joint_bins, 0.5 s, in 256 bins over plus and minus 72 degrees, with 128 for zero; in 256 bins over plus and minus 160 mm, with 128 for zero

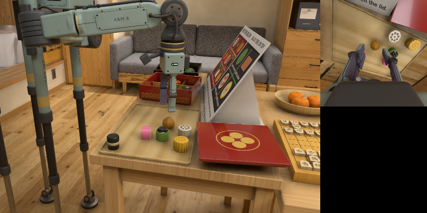R joints 88 98 -80 99 100 -98 -9, 625 -309 843, -1 1 -100, 37 -93 -1, 47. Torso joints 559. Base. Camera 751 -1067 1133, -18 91 -37, 98 21 2

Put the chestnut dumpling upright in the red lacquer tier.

129 123 122 130 122 134 127 101 128 128 128 128
